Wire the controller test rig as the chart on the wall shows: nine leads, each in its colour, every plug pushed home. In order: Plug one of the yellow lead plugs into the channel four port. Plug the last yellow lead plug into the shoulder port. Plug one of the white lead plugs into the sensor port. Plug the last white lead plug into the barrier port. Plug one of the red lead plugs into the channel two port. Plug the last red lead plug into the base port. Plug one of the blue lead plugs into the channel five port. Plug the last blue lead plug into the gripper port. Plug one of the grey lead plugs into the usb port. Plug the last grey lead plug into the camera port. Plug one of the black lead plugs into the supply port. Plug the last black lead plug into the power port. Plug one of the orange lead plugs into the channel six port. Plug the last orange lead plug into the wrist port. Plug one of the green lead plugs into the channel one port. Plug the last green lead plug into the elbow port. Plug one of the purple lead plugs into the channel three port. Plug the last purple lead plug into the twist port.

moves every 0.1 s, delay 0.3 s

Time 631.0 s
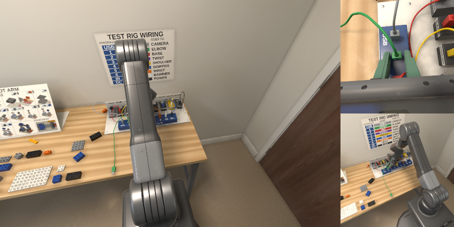C544 R434679410438578488481500598025e471555366 E488544

hold
R501492499
R502477500
R501461500
R500449499
R499446491496502497500
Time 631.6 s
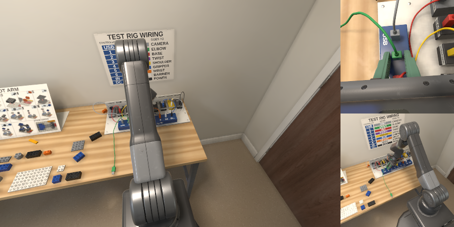C545 R435677410438578488481500598025e471552364 E488544

R499451479488507493500
R498467467481512488500
R497486459477515484500
R496499456475516482500
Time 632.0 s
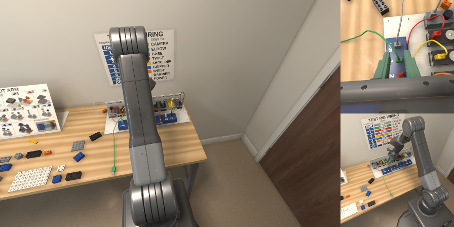C544 R435656408440579486484505599025e472538351 E488544

R496503456476517480500
R496505456477518479500
R496506455478518478500
R495507456479518476500
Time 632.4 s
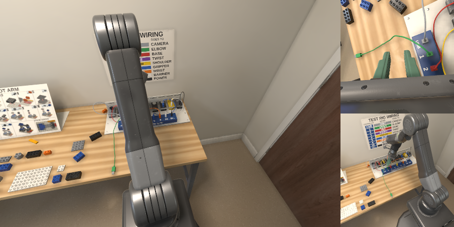C544 R433651391455584470511538592025e467533343 E488544

R495507457480517475500
R495507457481517475500
R496505457482517474500
R496504457484517472500
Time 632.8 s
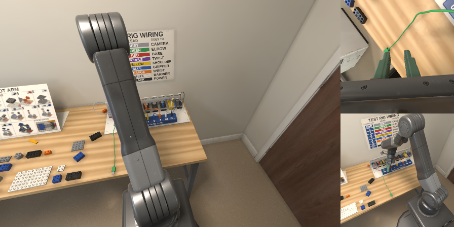C544 R431653375471585455545553572025e461533341 E488544

R496503456485516471500
R495508455486515471500
R496516455487515470500
R497529460489513473500
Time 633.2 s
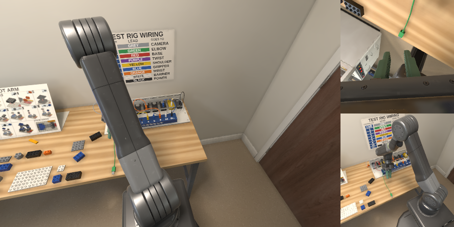C544 R429656354493577437583540539025e450536338 E488544

R499542470492509480500
R500544482496505488500
R501536493499502495500
R501522499
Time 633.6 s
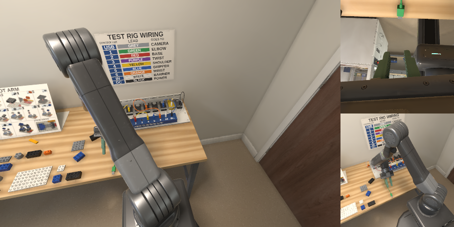C544 R427663339507566425598510518025e440543340 E488544

hold
R501501500
hold
hold
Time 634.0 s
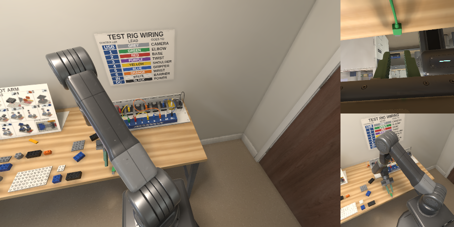C544 R427679334511562422599500513025e431556347 E488544

hold
hold
R501499500
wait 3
R503509499
R504519498
R503520499
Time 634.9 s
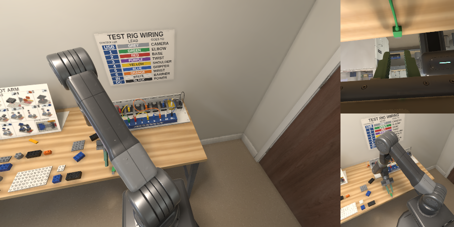C544 R427679334511562422599500513025e431556347 E488544

R502515499
R502511499
R502509499
R501505500500501500500
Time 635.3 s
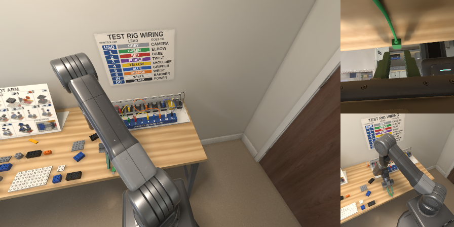C544 R428686334511562422599500513025e429561350 E488544

hold
R501500499500500500500
hold
hold
